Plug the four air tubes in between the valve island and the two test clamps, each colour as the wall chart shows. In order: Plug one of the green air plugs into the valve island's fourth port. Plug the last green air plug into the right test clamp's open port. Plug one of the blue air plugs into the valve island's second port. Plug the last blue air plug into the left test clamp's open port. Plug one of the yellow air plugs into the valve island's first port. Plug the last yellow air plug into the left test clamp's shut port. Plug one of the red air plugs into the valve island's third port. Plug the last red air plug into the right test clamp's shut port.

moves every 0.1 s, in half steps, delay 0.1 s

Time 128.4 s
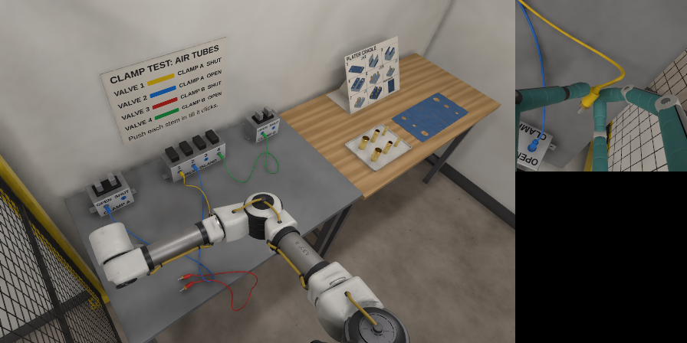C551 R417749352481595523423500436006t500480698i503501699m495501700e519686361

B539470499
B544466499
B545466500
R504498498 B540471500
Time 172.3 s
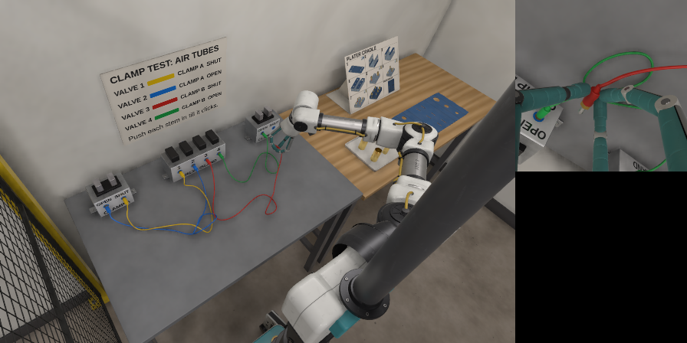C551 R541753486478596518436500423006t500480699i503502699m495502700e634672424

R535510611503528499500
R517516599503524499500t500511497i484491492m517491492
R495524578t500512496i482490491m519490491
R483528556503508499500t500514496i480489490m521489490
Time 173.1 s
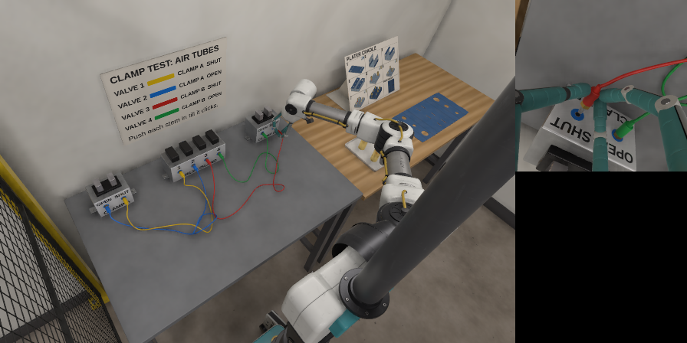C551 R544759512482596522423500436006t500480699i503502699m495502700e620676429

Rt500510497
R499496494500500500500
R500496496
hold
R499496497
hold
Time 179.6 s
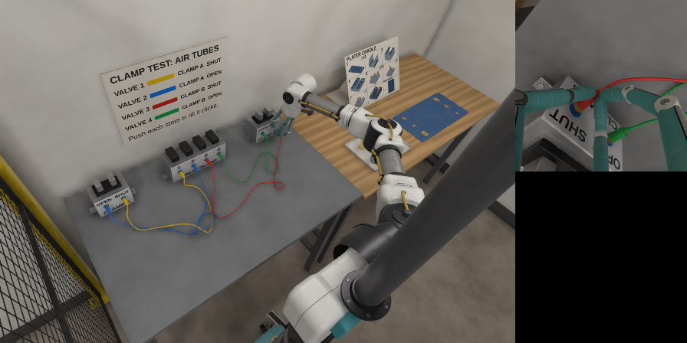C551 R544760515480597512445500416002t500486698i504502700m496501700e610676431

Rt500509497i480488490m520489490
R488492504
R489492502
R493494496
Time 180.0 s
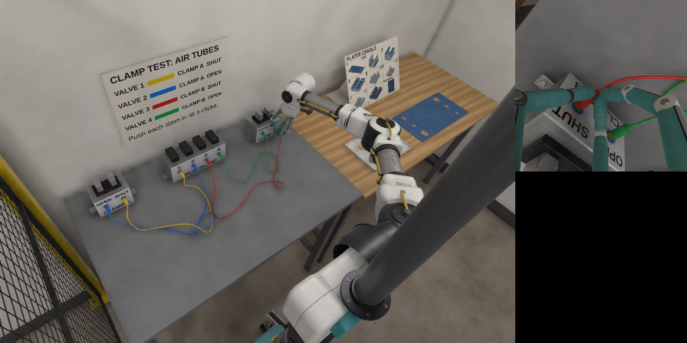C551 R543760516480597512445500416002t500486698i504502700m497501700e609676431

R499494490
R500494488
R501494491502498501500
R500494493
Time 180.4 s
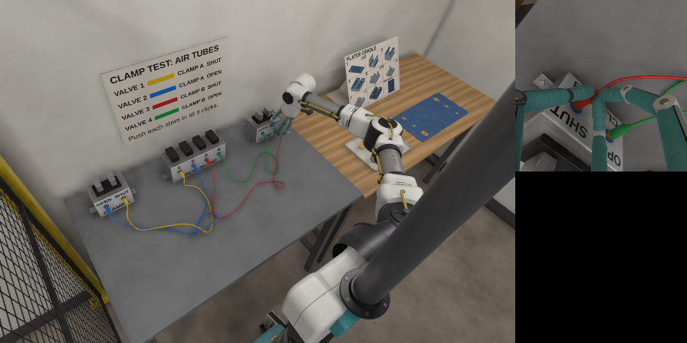C551 R543760515480597513446500416002t500484698i503501700m496499700e611676431

Rm521492491
hold
Ri481490491
Rt500507498i488494494m513497494
Rt500502500i502502498m499505498
Rt500498502i512507500m489510500
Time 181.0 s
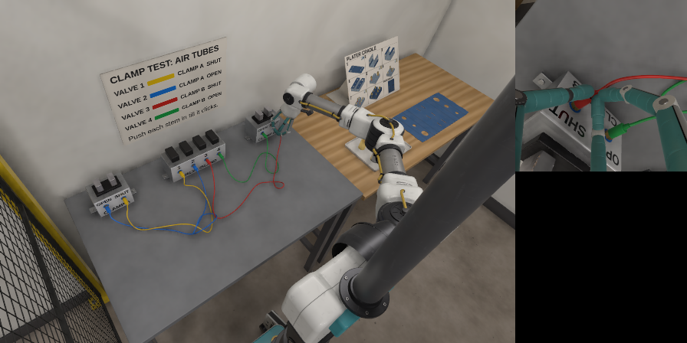C551 R543760515479597513446500416003t500484698i503501700m496498700e612676431

Ri514508500m489510500
Rt500498501i513507501
Rt500498500i509504500
Ri502501500
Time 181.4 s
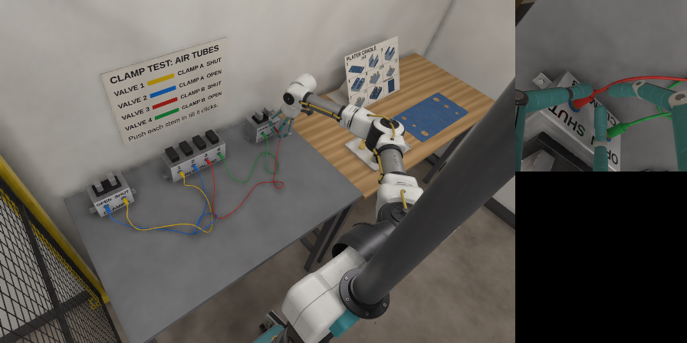C551 R543760514479597513446500416022t500482700i516509699m485508699e612676431

Rt500499500i498499500m500501501
R503492492t500501500
R507484485
R516472475i499499500
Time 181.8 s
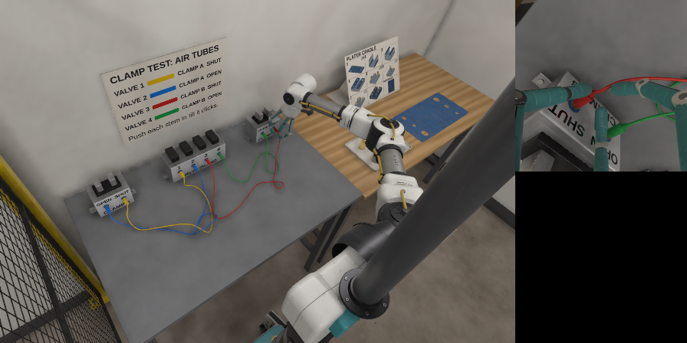C551 R543759514479597513446500416025t500481700i516510699m484509700e612676431

R524464466
R523466467
R516474475
R507484485
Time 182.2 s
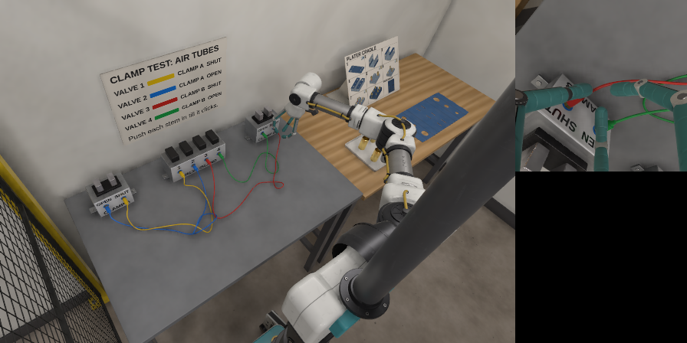C551 R547754509479597514446500416024t500482700i516509699m484509700e620674429

hold
hold
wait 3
R503494492t500495500i504502500m496502500
R507486485t500489500i509505500m491505500
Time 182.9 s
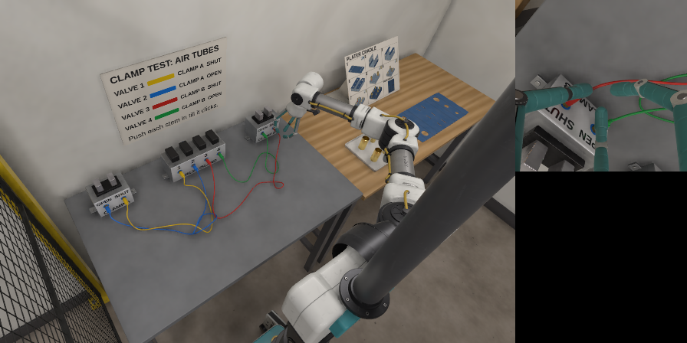C551 R548753509479597513446500416024t500482700i516509699m484509700e622673429

R518470471t500485500i513508500m487508500
R530454457t500484500i515509500m485509500
R539442444t500484500i515509500m485509500e565474477
R546436437t500483500i515508500m485508500e574470470
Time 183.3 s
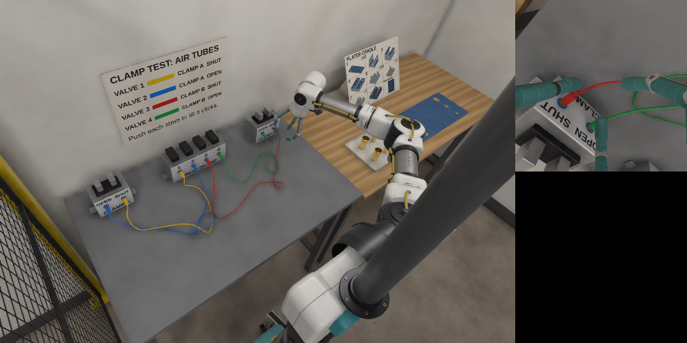C551 R550750505479597513446500416056t500465700i530517699m470517700e627672427

R548432433t500483500i515508500m485508500e574468467
R549430432t500484500i515508500m485508500
R547430431t500484500i515509500m485509500
R549432432t500484500i515509500m485509500
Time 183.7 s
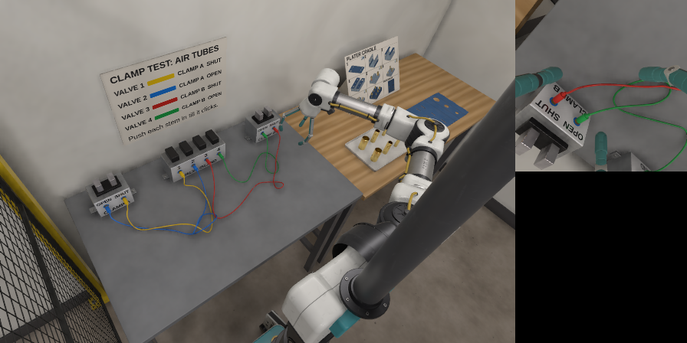C551 R558739494479597514446501416101t500442700i549528700m451528700e640666421

R544436436t500484500i514509500m485509499
R540442442t500484500i514508500m486508499
R528458456t500484499i514508499m486508499
R517472473t500484500i515508500m486508500
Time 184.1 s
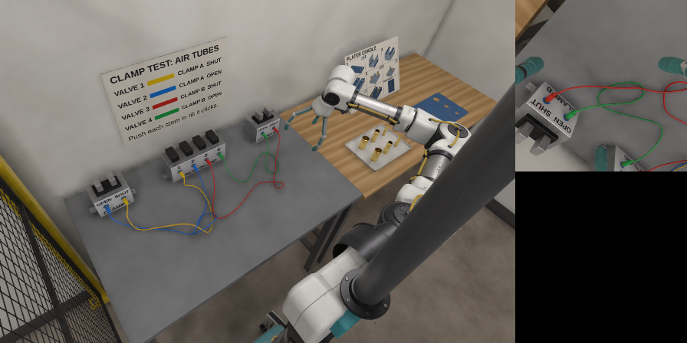C551 R566728484479597514446501416147t500420700i569540700m431540700e651662414

R507486485t500489500
hold
R500496496
hold
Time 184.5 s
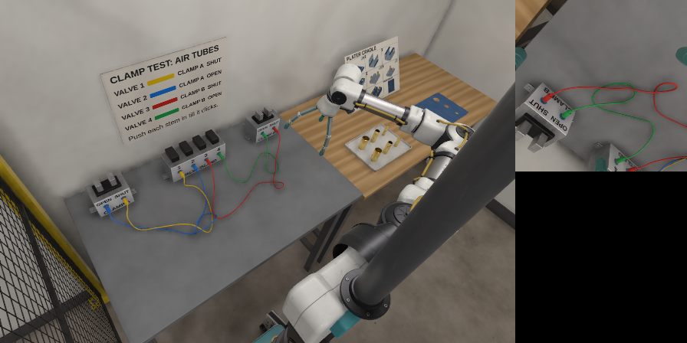C551 R569725480479597513446500416175t500404700i584548700m417548700e654661412

hold
hold
hold
hold
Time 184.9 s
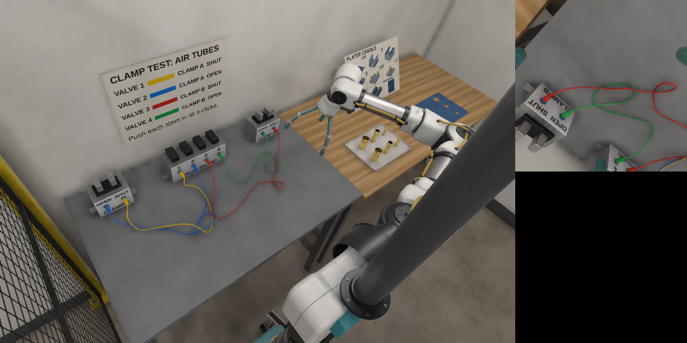C551 R569725480479597513446500416175t500403700i584548700m417548700e654661412

hold
hold
hold
hold
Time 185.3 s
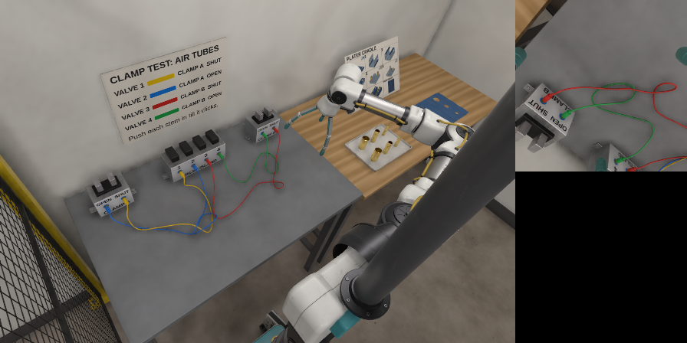C551 R569725480479597513446500416175t500403700i584548700m417548700e654661412

done
